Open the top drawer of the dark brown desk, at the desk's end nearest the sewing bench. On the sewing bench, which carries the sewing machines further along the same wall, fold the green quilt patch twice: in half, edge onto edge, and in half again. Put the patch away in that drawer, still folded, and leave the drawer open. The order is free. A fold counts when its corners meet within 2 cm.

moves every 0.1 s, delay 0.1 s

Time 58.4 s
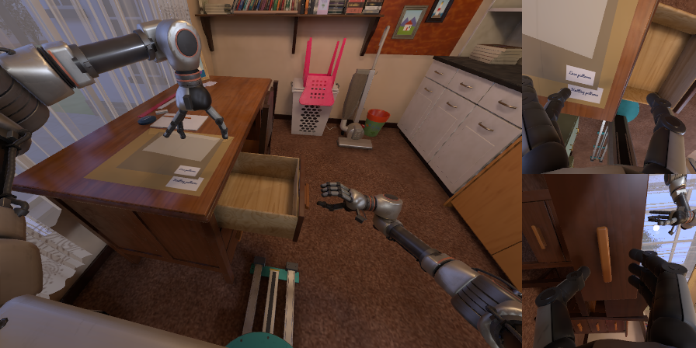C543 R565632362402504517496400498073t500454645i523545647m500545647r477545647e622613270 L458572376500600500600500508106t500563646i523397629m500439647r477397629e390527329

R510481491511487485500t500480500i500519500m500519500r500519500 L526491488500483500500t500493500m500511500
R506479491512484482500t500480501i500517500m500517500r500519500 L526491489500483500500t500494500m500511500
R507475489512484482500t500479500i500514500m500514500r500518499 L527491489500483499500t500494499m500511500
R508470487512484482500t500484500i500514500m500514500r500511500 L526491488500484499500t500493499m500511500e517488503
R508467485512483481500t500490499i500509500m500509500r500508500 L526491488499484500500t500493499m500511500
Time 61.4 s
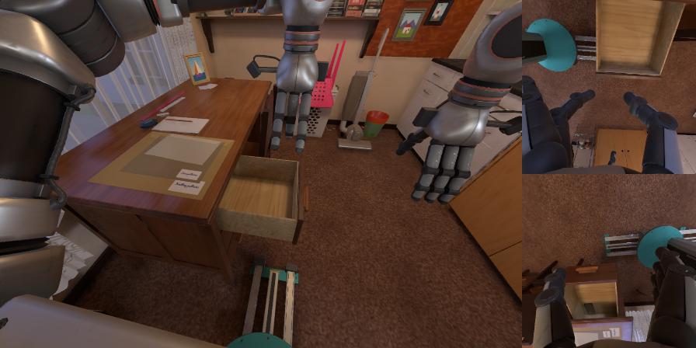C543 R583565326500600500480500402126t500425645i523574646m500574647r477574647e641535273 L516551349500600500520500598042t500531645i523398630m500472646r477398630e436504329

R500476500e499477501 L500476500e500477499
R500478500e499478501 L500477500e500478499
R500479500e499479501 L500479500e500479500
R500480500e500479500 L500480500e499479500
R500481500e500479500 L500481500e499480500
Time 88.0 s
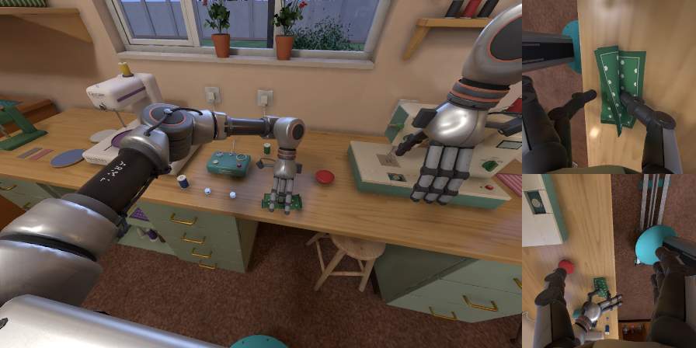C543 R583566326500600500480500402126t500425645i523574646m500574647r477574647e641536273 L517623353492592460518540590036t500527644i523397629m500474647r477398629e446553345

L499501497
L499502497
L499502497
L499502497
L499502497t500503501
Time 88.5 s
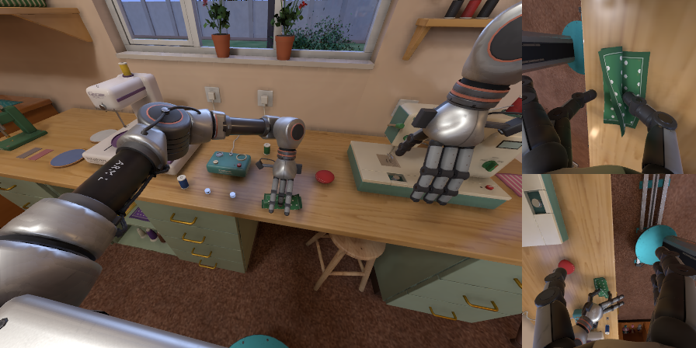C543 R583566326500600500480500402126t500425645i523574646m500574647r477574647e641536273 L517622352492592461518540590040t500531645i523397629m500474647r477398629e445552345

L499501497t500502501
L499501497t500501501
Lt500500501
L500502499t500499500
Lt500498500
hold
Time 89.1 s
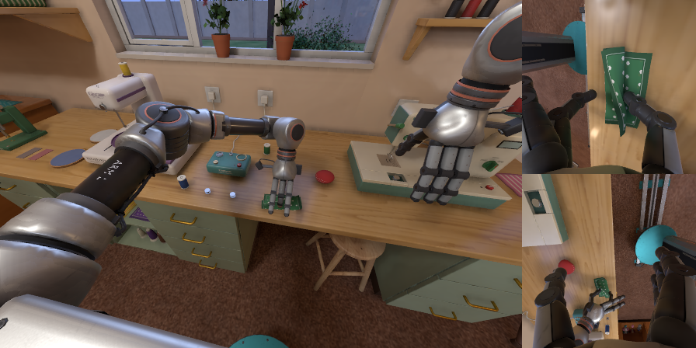C543 R583566326500600500480500402126t500425645i523574646m500574647r477574647e641535273 L516622351492592461518540590039t500530646i523397629m500474647r477398629e445552345

Lt500498500
hold
L501501500501500500500
L505501503506500499500t500499500
L509501506511501498500t500499499
L510501508513501498500
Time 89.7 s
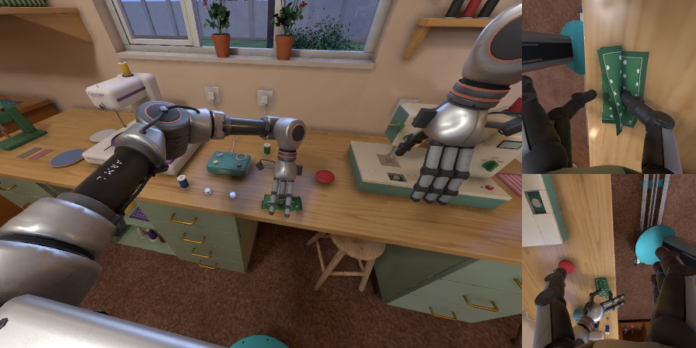C543 R583566326500600500480500402126t500425645i523574646m500574647r477574647e641535273 L518623352493595469519532593036t500528645i523397629m500474647r477398629e445550344

L510501510513500498500
L509501510511500497500
L508501511510500497500
L505501512508500498500
L503500513506500499500
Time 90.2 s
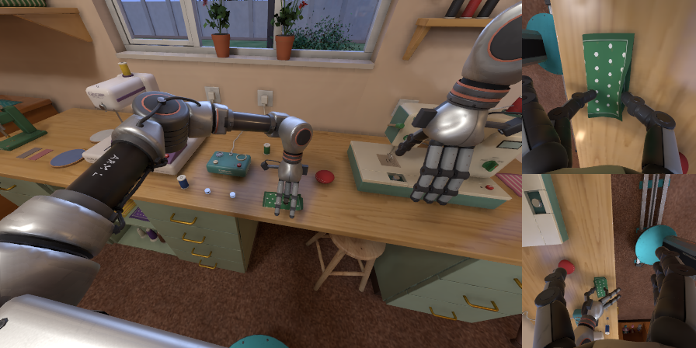C543 R583566326500600500480500402126t500425645i523574646m500574647r477574647e641535273 L523623358498599488521512597036t500527645i523397629m500474647r477398629e447546344

L501499514505500499500
L500498514504500499500
L499495513
L498492512501500500500
L498491511
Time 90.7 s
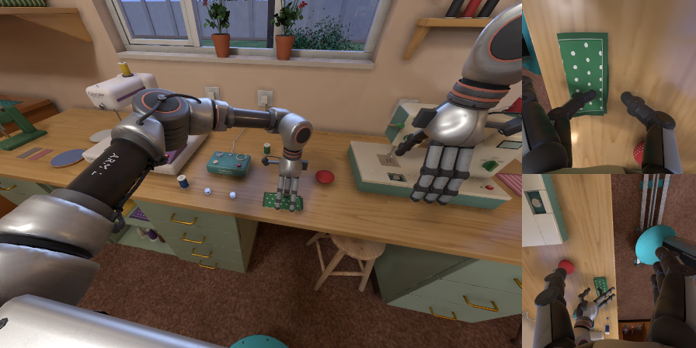C543 R583566326500600500480500402126t500425645i523574646m500574647r477574647e641535273 L523621366499600494521506598036t500527645i523397629m500474647r477398629e447545344

L498491510
L499495506
hold
L500500500
hold
L500499500500502500500t500503501m500497500
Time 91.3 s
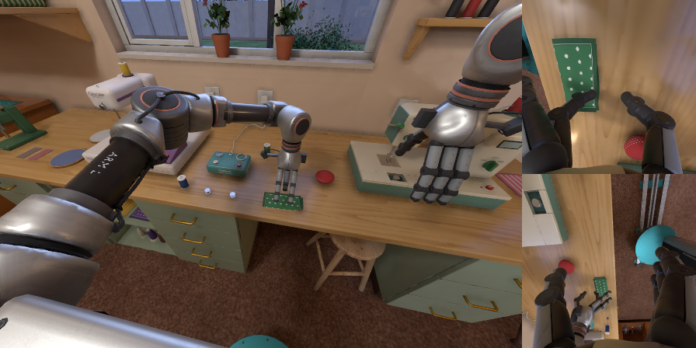C543 R583566326500600500480500402126t500425645i523574646m500574647r477574647e641535273 L523619369499600494521506598036t500527645i523397629m500474647r477398629e447544344

L499497497501511500500e498494499
L499494494503521499500t500503500
L498493492503525498500
L498493492502526499500
L498495492502526499500
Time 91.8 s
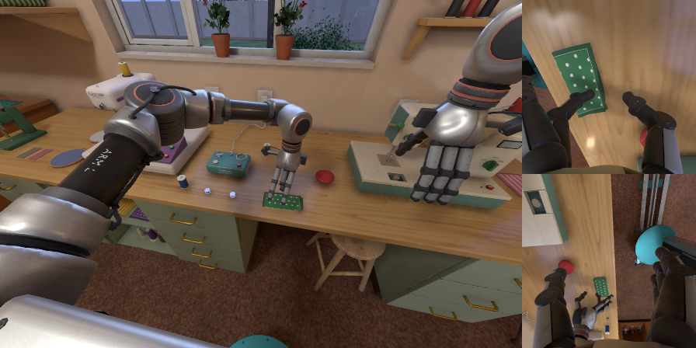C543 R583566326500600500480500402126t500425645i523574646m500574647r477574647e641535273 L522616366499600498555502584042t500530645i523397629m500471647r477398629e444541344

L498497491502526499500
L497498491501526499500
L497499491500526500500
L497501491500526500500
L498502491500526500500
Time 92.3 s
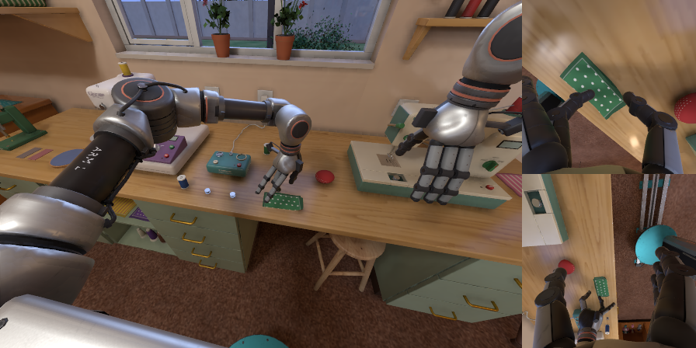C543 R583566326500600500480500402126t500425645i523574646m500574647r477574647e641535273 L520615361500600501588499547042t500530645i523397629m500471647r477398629e440540344

L497503491500526500500
L497504492500525501500
L498507492499525501500e498501500
L498511492499524500500
L499515493500520500500
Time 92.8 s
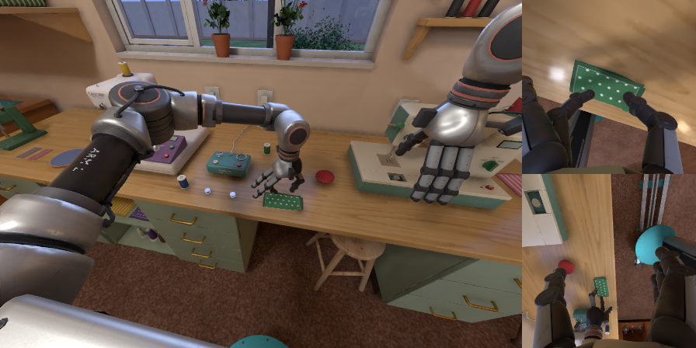C543 R583566326500600500480500402126t500425645i523574646m500574647r477574647e641535273 L519618357500600500600500504042t500530645i523397629m500471647r477398629e439542344

L499516496500515500500
L499510498500508500500
hold
hold
L500500500
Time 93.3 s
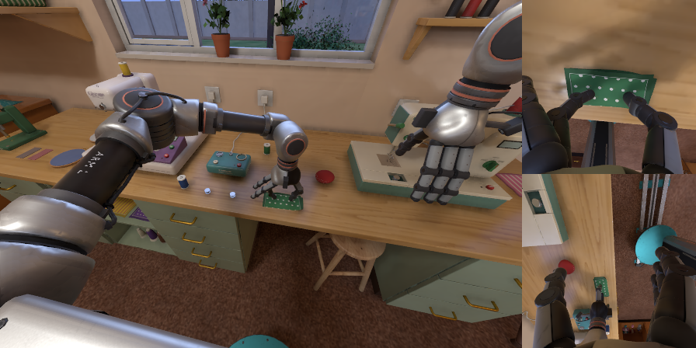C543 R583566326500600500480500402126t500425645i523574646m500574647r477574647e641535273 L519623355500600500599500485042t500530645i523397629m500471647r477398629e439545345

L500501500
L500503500
L500503500
L500503500
hold
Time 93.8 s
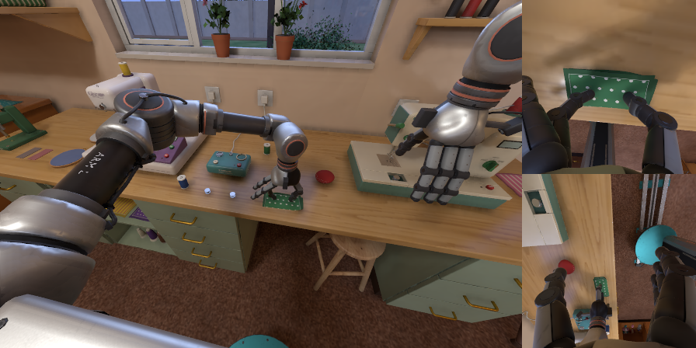C543 R583566326500600500480500402126t500425645i523574646m500574647r477574647e641535273 L519624355500600500599500486042t500530645i523397629m500471647r477398629e439545345

L500502500
hold
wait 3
L500501500
L500502500
L500502500
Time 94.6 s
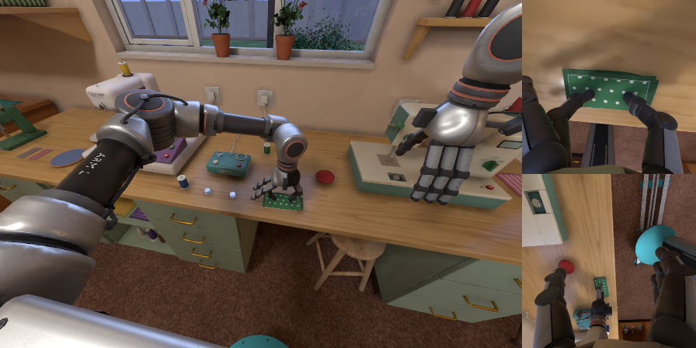C543 R583566326500600500480500402126t500425645i523574646m500574647r477574647e641535273 L519625355500600500599500486042t500530645i523397629m500471647r477398629e439546345

hold
hold
hold
L500502500
L500503500
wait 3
L500502500500496500500t500501501
L500503499500489500500
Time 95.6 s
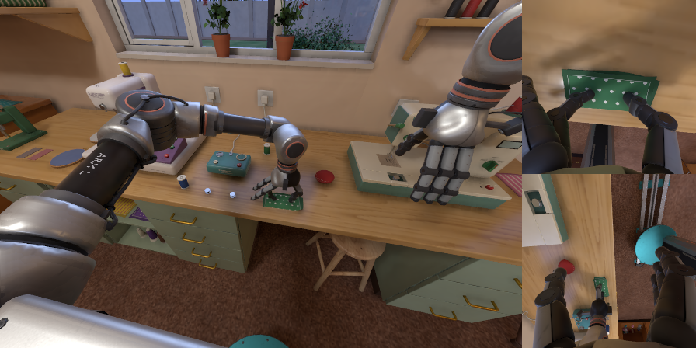C543 R583566326500600500480500402126t500425645i523574646m500574647r477574647e641535273 L519625355500600501599500488042t500530645i523397629m500471646r477398629e439546345

L500503497500484500500
L499502496500482500500
L499502497500482500500
L499503497499482500500
L499503497499482500500
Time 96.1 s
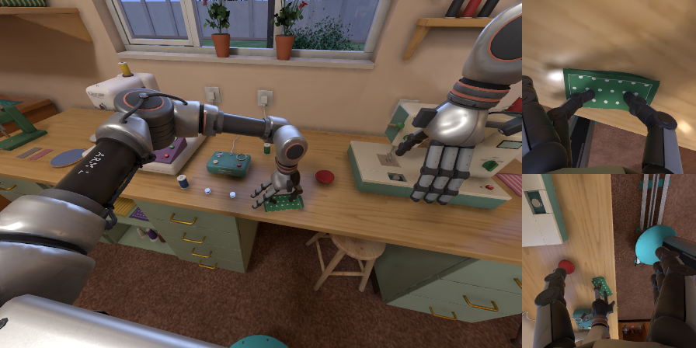C543 R583566326500600500480500402126t500425645i523574646m500574647r477574647e641535273 L518625353500600500598500520042t500531645i523397629m500472646r477398629e438545345

L499503496500481500500
L498503496500481501500
L498503497500482501500
L499503497500482500500
L498503496499482500500m500498501
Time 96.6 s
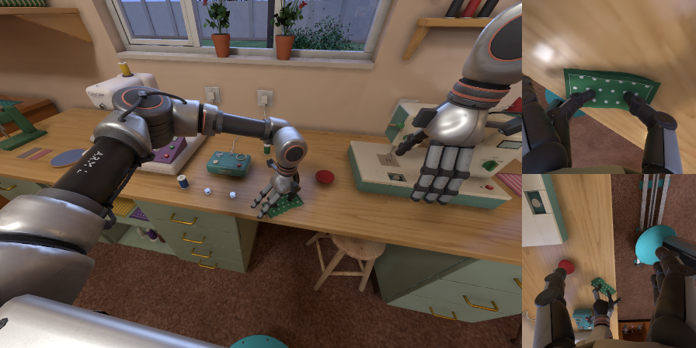C543 R583566326500600500480500402126t500425645i523574646m500574647r477574647e641535273 L518625351501600501584499555042t500531645i523397629m500472646r477398629e438544345

L498503496499482500500t500500499
L499503496500481501500t500499499
L499503496500481501500m500497501
L499503496499482500500
L499503496499482500500m500496501
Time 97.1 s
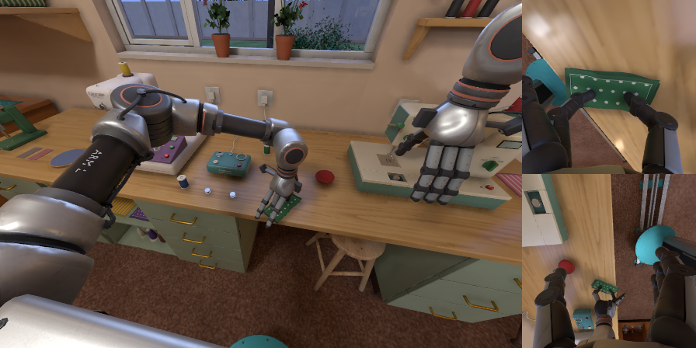C543 R583566326500600500480500402126t500425645i523574646m500574647r477574647e641535273 L518625349500600500563500578041t500531645i523397629m500473646r477398629e438543344

L499503496500482500500
L499503495500482500500m500495501
L499503495500482500500
L499502496500482500500m500495502
L499502497500481500500t500500501m500495502
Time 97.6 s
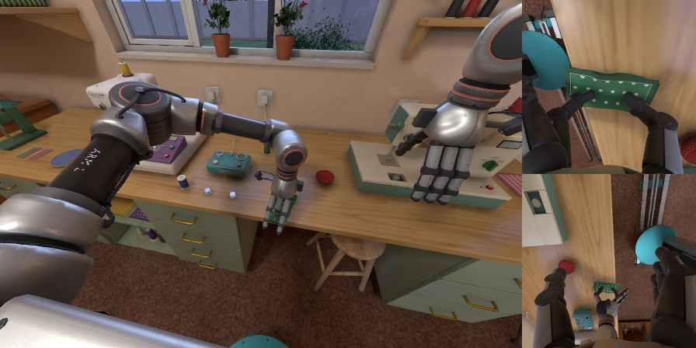C543 R583566326500600500480500402126t500425645i523574646m500574647r477574647e641535273 L517625347500600501530500595041t500531644i523397629m500472646r477398629e438542344

L499503498500485500500m500495502
hold
hold
Lt500499500m500494501
hold
L500493499t500497499m500502500
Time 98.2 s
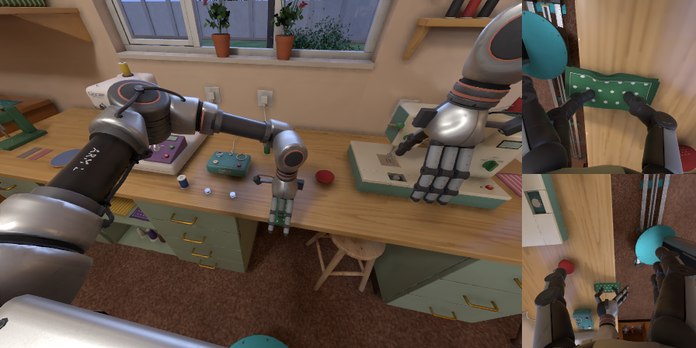C543 R583566326500600500480500402126t500425645i523574646m500574647r477574647e641535273 L517625346500600501521500598042t500531645i523397629m500471647r477398629e438541344

L499481496t500494498i500503503m500508498r500503502
L497478490506500499500t500491498i500506505m500516496r500506505
L496483483517500497500t500491498i500506505m500515496r500506505
L495490477524500495500t500503501i500498498m500495502r500497498
L494493473526500495500m500490503
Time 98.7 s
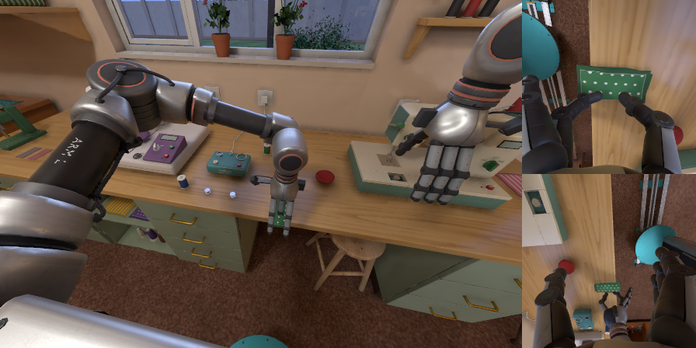C543 R583566326500600500480500402126t500425645i523574646m500574647r477574647e641535273 L515616340505597523520477595022t500523643i523402633m500483644r477402633e437528341

L493499473526500495500
L494508475526499495500t500503501
L495516478526499495500
L496521481526500495500
L498523488523500496500
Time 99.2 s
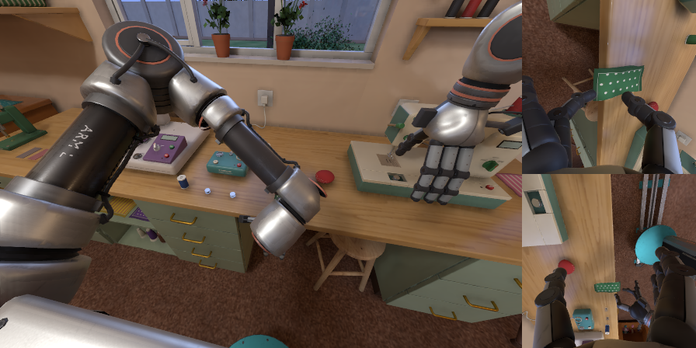C543 R583566326500600500480500402126t500425645i523574646m500574647r477574647e641535273 L512622327515571569515429569038t500529645i523398629m500473647r477398629e462522335

L501522499518499497500e543536497
L503518509512499498500e520533502
L502513514507499499500
L501507512504500500500
L501503505
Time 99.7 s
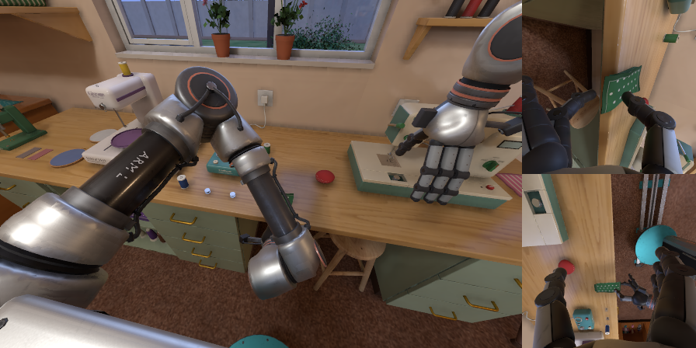C543 R583566326500600500480500402126t500425645i523574646m500574647r477574647e641535273 L513629332517558580512418557038t500529645i523398629m500473647r477398629e473535334

L501501501500500500500
hold
hold
L500501505t500495500m500505500
L501502508
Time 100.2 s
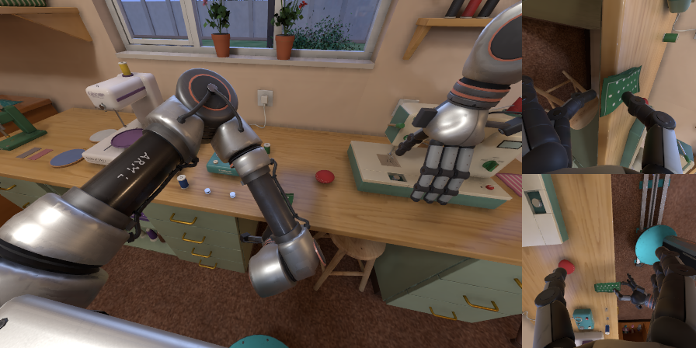C543 R583566326500600500480500402126t500425645i523574646m500574647r477574647e641535273 L514629334517558580512418556034t500527645i523398629m500475647r477398629e473535335

L501501506t500495500m500505500
L500500501t500495500m500505500
L500498499t500495500m500505500
L500498499t500495500m500505500
L500498499t500495500m500505500
